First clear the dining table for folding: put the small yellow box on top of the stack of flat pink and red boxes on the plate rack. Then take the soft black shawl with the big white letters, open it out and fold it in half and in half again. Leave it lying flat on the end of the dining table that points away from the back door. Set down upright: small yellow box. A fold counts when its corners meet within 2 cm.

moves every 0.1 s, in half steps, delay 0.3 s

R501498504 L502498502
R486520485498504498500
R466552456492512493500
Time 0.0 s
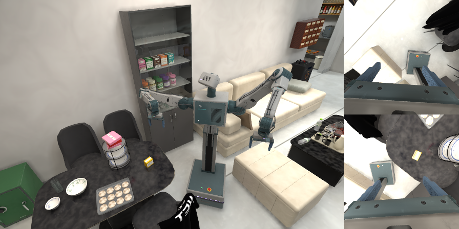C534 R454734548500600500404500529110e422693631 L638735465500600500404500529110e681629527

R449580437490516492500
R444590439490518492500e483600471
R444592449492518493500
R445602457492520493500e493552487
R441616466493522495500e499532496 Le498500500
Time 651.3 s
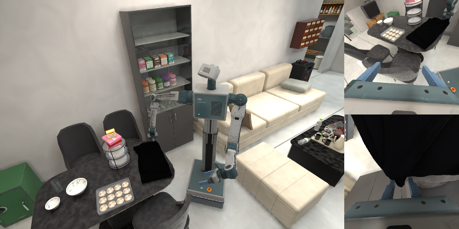C534 R420855641486593533404496472034e445726666 L536775440421556524546529584110e607774507

hold
hold
hold
R502498502500500500490
R502498502500500500490
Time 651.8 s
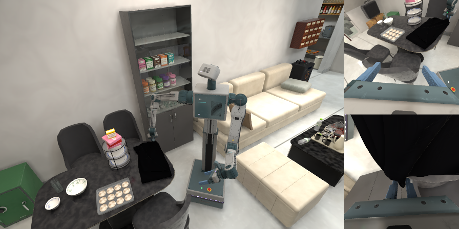C534 R420855641486593533404496472020e445726666 L536775440421556524546529584110e607774507

R502496500500500500503
R502496500
R502496500500500500495
R502498502500500500494
R502498502498500500494
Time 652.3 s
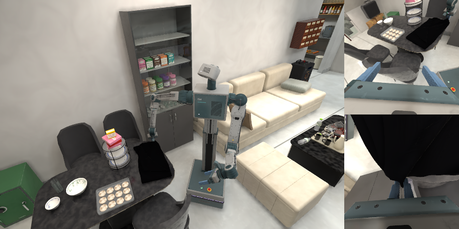C534 R420855641487593534404496472011e445726666 L536775440421556524546529584110e607774507

R502498502498500500494
hold
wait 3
R502496502500500500490
hold
hold
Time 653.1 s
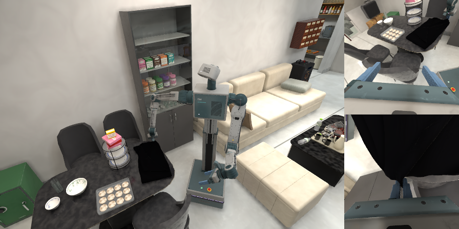C534 R420855641487593533404496472006e445726666 L536775440421556524546529584110e607774507

hold
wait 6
R500482498507500503500
R499466496513500503500
R498454492515500505500
R498452492515502505500
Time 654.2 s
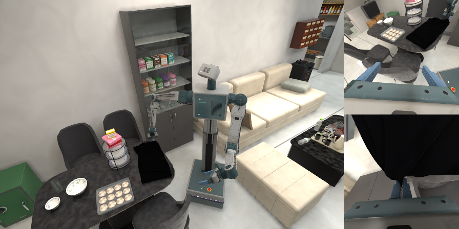C534 R420855641487593533404496472005e445725666 L536775440421556524546529584110e607774507

R497454488515500505500
R497456484515500505500
R498458480514500507500
R497460476512500508500
R495460477512500508500
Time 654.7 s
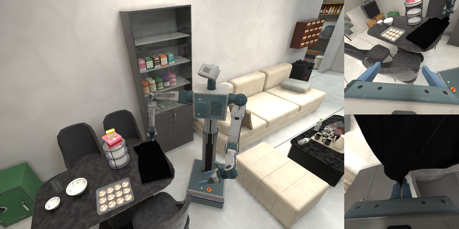C534 R419846639483589543404496471005e439720661 L536775440421556524546529584110e607774507

R494462475510500506500
R494462473510500506500
R494462473510500508500
R494462473510498508500
R494464475508498508500
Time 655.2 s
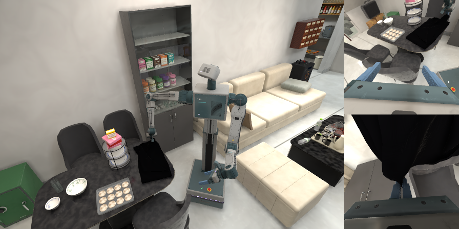C534 R417838634479584551405494471005e435716656 L536775440421556524546529584110e607774507

R496474482
hold
R502494500
hold
hold
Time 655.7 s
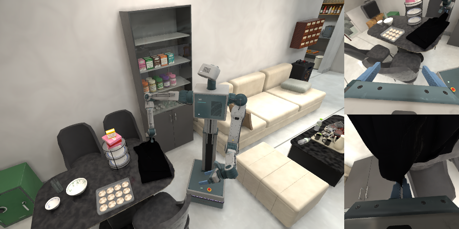C534 R416831628474579555405491469005e432715652 L536775440421556524546529584110e607774507

R502496502
R503494497
R508490480502498502500
R516486460507496503500
R521484446509494504500
R522482442509494504500
R522484440507494505500
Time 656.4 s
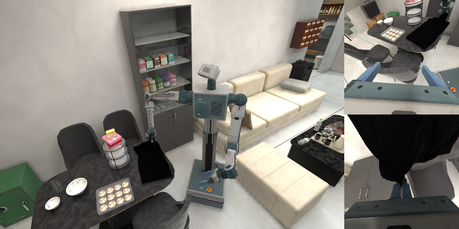C534 R416831626474579556405491469005e431715652 L536775440421556524546529584110e607774507

R521490438507494503500
R521498436507494503500
R519504436507494503500
R517512439505494503500
R516520441504494501500
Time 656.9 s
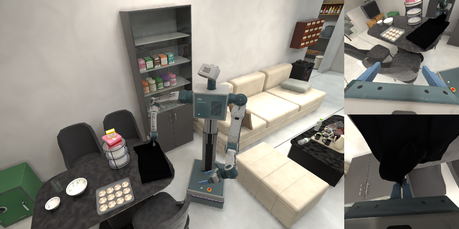C534 R420828615470575559407491465005e441734656 L536775440421556524546529584110e607774507

R515532446
R514540452
R511548459
R510552463500498500500
R511556467502496500500
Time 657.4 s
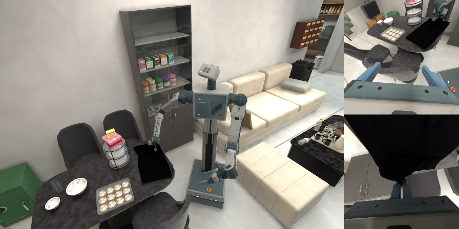C534 R424833600468573561408492461005e455758651 L536775440421556524546529584110e607774508

R512554471502496498500
R510538481
hold
hold
hold
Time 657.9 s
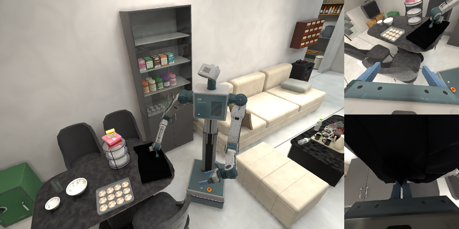C534 R426845592468572562409493460005e468774641 L536775440421556524546529584110e607774508

R502496502500498500500
R502496500
hold
R500494502
R493480516496500501500
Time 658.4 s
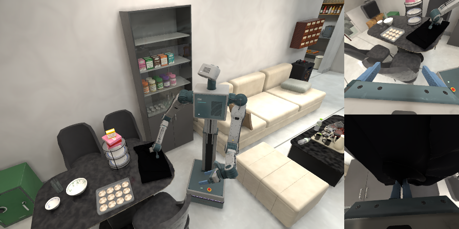C534 R426846591468572561409493460005e470776639 L536775440421556524546529584110e607775508

R486464530492500500500
R482452541490500500500
R483450545491500498500
R486454548493500497500
R487460554495500497500
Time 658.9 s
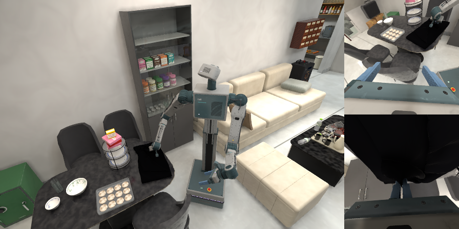C534 R425843594468574559409492460005e467773642 L536775440421556524546529584110e607774508

R486468558497502497500
R483476561497502497500
R481486564497502497500
R479494564497502497500
R477502564497502497500
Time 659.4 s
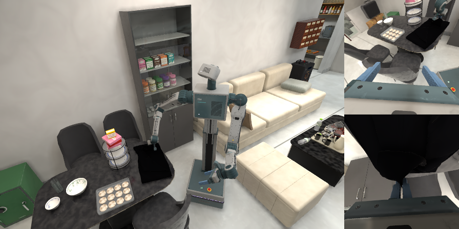C534 R421835605469577556408492461005e452752653 L536775440421556524546529584110e607774508

R477506562497502495500
R476514560495502495500
R476518559494504493500
R476526557492504493500
R477530554490502492500
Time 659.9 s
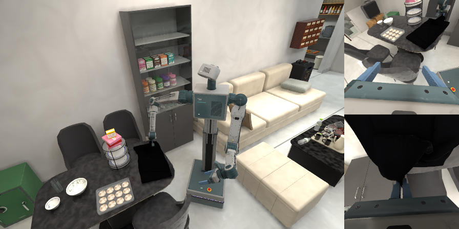C534 R416835619473579555407494462005e441733656 L536775440421556524546529584110e607774507

R477534552486502493500
R478538548484502493500
R478542542482502494500
R481548537480502492500
R484554528476502493500
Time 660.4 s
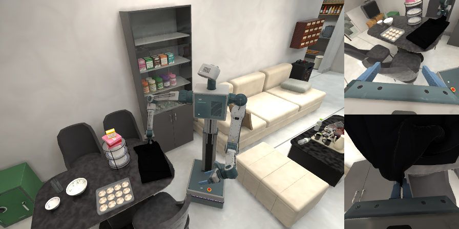C534 R410842631479584550406497465005e438724657 L536775440421556524546529584110e607774507

R486556519474502493500
R492540510481500496500
R497520505489500498500
hold
hold
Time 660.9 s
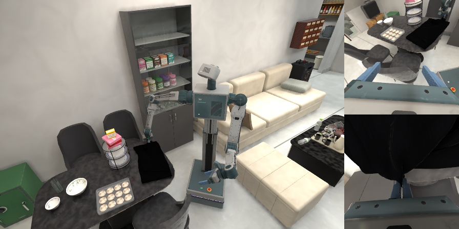C534 R406854637484592535406496467005e441727660 L536775440421556524546529584110e607774507

hold
hold
hold
R503496503500502500500
hold
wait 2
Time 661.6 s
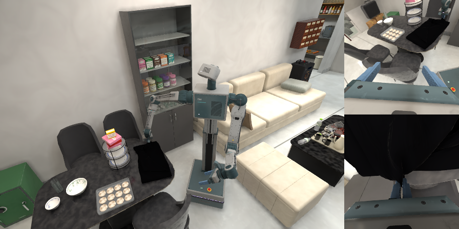C534 R405855637484593533406496467005e443729661 L536775440421556524546529584110e607774507

R500500508
R495502513
R490502519
R490502519500500500521
R493500514
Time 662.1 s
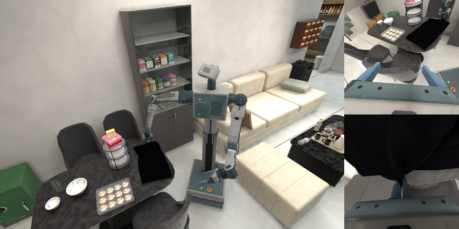C534 R405855638485593533405496468005e443729661 L536775440421556524546529584110e607774507

hold
hold
hold
hold
hold
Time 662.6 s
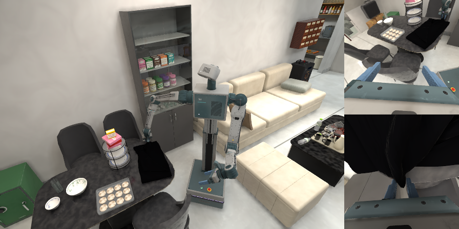C534 R403856641485593533405496468026e443729662 L536775440421556524546529584110e607774507

hold
R502494502
R502478500
R503458497
R505444495
R507444494
R505460497
hold
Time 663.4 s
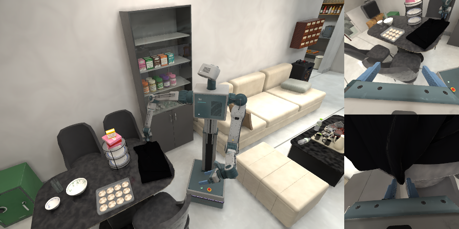C534 R403852641484593533405496468026e441725661 L536775440421556524546529584110e607774507

hold
hold
R506494501499514506515
R510492500501528512500
R512490497500538516500
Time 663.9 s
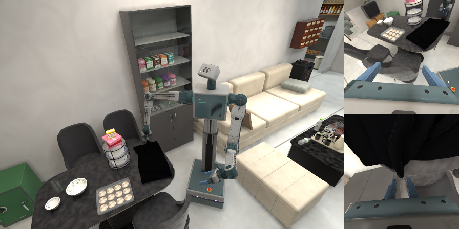C534 R404846640485593533405496468026e433713655 L536775440421556524546529584110e607774507

R512490497500540518500
R510490500500542518500
R510492500500540518500
R509492502498540521500
R508492500498540521500
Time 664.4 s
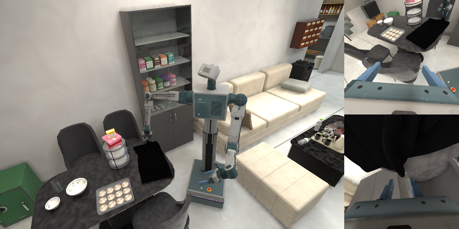C534 R405845639483592536402486489041e433713655 L536775440421556524546529584110e607774507

R508492500497538523500
R508492500497538523500
R506494501495536526500
R507494503493536526500
R507496503491536526500
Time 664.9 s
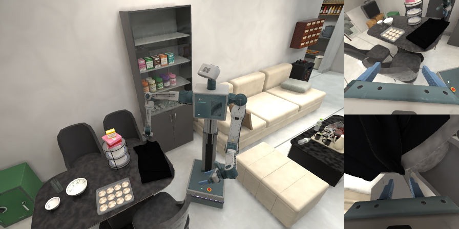C534 R407844639481589541406471519041e434714655 L536775440421556524546529584110e607774507

R507498505491536526500
R507500503490534527500
R505502503488532527500
R505504503486532528500
R507504505484530528500
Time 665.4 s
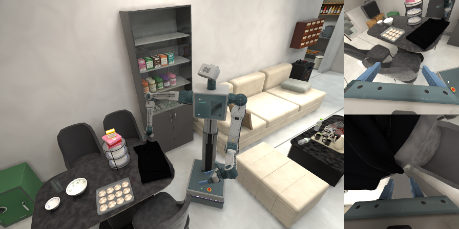C534 R408844640475587542422456545041e435716657 L536775440421556524546529584110e607774507

R507504503482530529500
R509506502482528529500
R508506500480528529500
R508506500477528528500
R508506500475528528500
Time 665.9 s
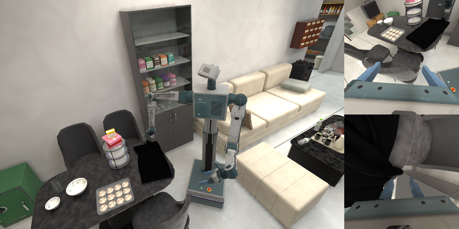C534 R408845640466586539446449567041e439719661 L536775440421556524546529584110e607774507

R510506498477526526500
R508502498483518518500
hold
hold
R502498502
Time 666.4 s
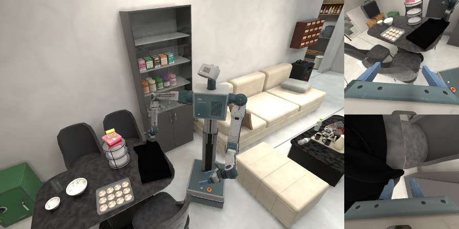C534 R410847640457584533472453584041e444723666 L536775440421556524546529584110e607774507

hold
R502498502502498498506
R498494502508490492500
R497492503515480484500
R493490504522472479500
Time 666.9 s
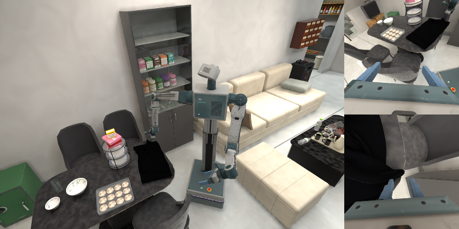C534 R410848640456584532475454585041e445723667 L536775440421556524546529584110e607774507

R495490503523470476500
R493488504523470474500
R495488503521470475500
R495488503519470473500
R496490501519470473500
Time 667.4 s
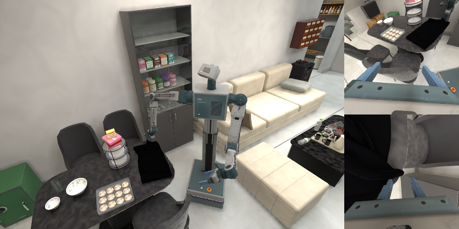C534 R409846640461585536455449573047e442721664 L536775440421556524546529584110e607774507

R496490501519470473500
R498490498517468474500
R498490500514468472500
R498492500514468472500
R498494500512468471500
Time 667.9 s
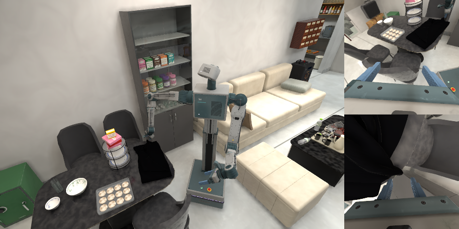C534 R407845640469586540432450554047e438718660 L536775440421556524546529584110e607774507

R500494500510468471500
R498496500508466472500
R498496502506466472500
R498500502506466472500
R498500502504464472500
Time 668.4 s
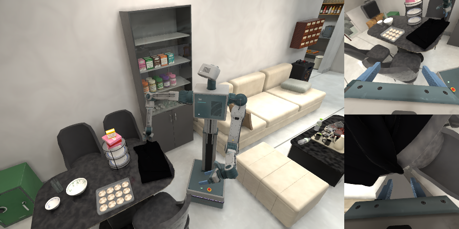C534 R407844640478588542411464528047e435716657 L536775440421556524546529584110e607774507

R498502500503464475500
R498502502501464475500
R498502502499464476500
R497502503499462476500
R495502503497462476500
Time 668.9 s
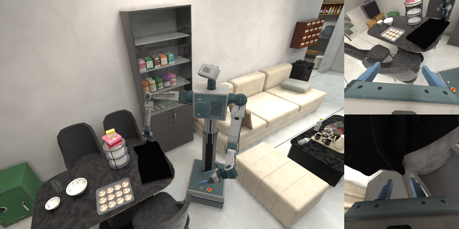C534 R406845640485590541401483501047e433714655 L536775440421556524546529584110e607774507

R495504503497462476500
R495504503495462479500
R495504503496462480500
R496502501495474487500
hold
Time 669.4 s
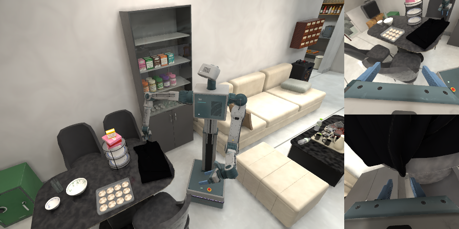C534 R404846640491593536404501473047e433714654 L536775440421556524546529584110e607774507

hold
hold
hold
R500516500492496500494
R496534501484494500500
R496540501479496498500
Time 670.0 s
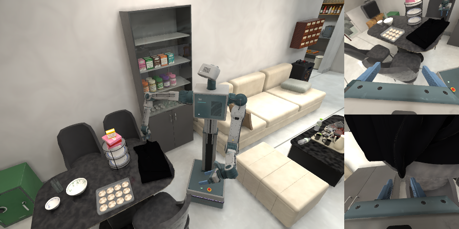C534 R403847640493594533409508459047e433714654 L536775440421556524546529584110e607774507

R498534502482498500500
R500526502485500499500
R502524500489500498500
R502514500
R502506500496500501500
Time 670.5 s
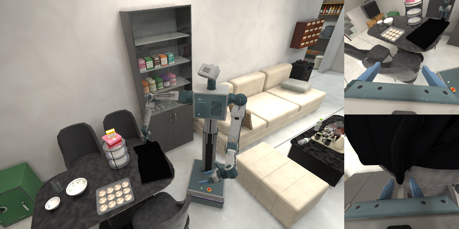C534 R402854640494597522410504457041e438721659 L536775440421556524546529584110e607774507

hold
R502498502498500500479
R502496502500500500500
R502496502
hold
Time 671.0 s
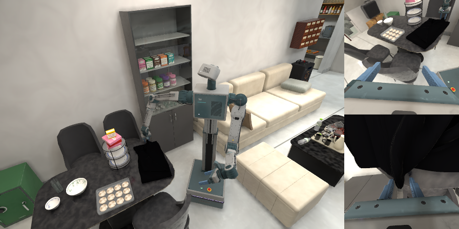C534 R402857640494598518410503456041e441725661 L536775440421556524546529584110e607774507

hold
hold
hold
hold
hold
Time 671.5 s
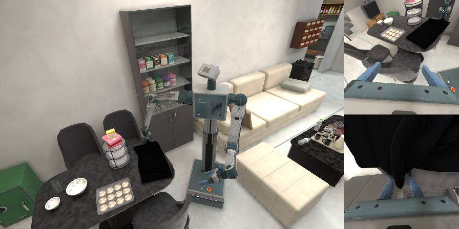C534 R402857640494598518410503456041e441725661 L536775440421556524546529584110e607774507

hold
R502498502500500500490
R502498502500500500490
R502496502500500500495
R502496500500500500495
R502496500500500500495
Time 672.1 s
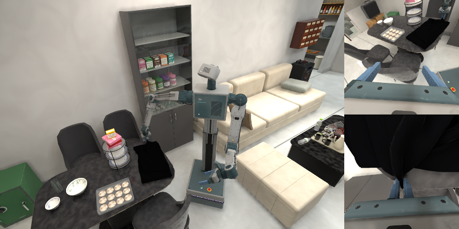C534 R402857640494598519410503456010e441725661 L536775440421556524546529584110e607774507

hold
hold
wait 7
R504474501511500504500
R506454499522502507500
R514440491529502510500
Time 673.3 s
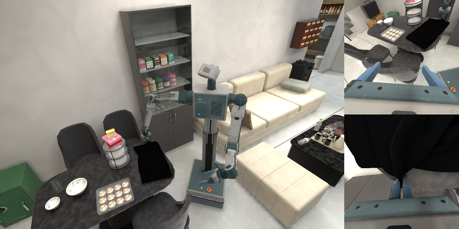C534 R402857640495598519410503457005e441725661 L536775440421556524546529584110e607774507

R523442483529502510500
R532448479524502509500
R538452475522504507500
R544458476520504508500
R549462479518504508500
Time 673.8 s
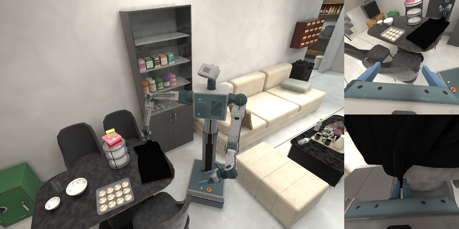C534 R405847638489593534409505458005e435717656 L536775440421556524546529584110e607774507

R555470488517502511500
R557480500515502513500
R556498512513504512500
R552514523510506510500
R547528529506506509500
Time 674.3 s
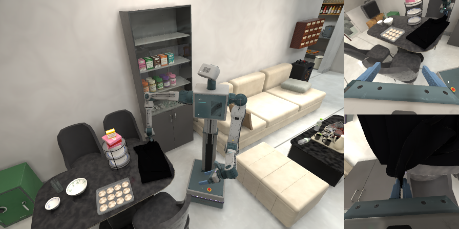C534 R415840634484587547408504461005e432713653 L536775440421556524546529584110e607774507

R545532527506504507500
R533522519
hold
R507500503
hold
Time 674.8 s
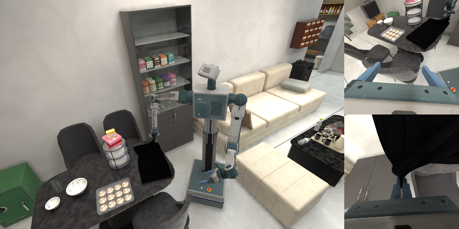C534 R425844638480582553407500464005e444726664 L536775440421556524546529584110e607774507

hold
R490498512
R480498521498500498500
R473498526
R471500525495498497500
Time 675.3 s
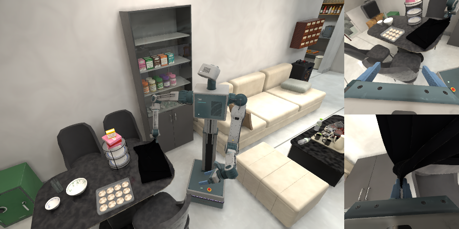C534 R426845639479582554407500464005e447729665 L536775440421556524546529584110e607774507

R470504523
R470508521495498497500
R471514517493498497500
R472520512493498497500
R474526504491498498500
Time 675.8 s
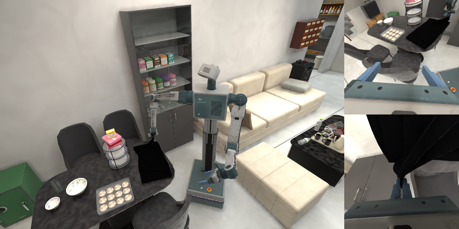C534 R420846644480583552407501463005e443724664 L536775440421556524546529584110e607774507

R477528497491498498500
R479528488491498498500
R480526482492498500500
R480524476492500500500
R482520475492500500500
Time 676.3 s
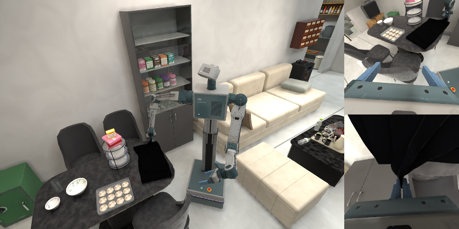C534 R414851645481586547408501462005e444727664 L536775440421556524546529584110e607774507

R488512482
hold
hold
hold
R503490505511500504500
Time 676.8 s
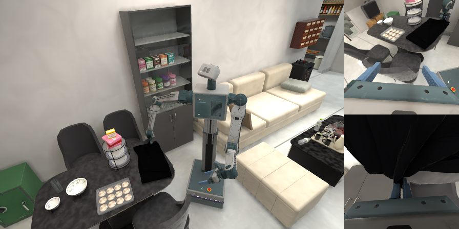C534 R409856640482589542408500461005e447734663 L536775440421556524546529584110e607774507

R504484507524500507500
R502478510533500509500
R500476510537502510500
R499478513537502510500
R499482513539502510500
R501486512539502508500
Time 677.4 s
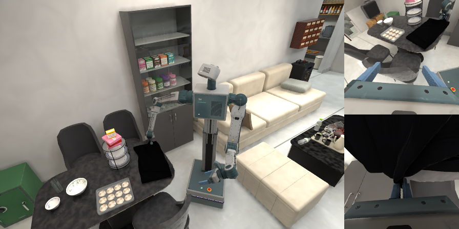C534 R409855641479583551408501461005e449738662 L536775440421556524546529584110e607774507

R505488511536504504500
R506492507525504503500
hold
hold
hold
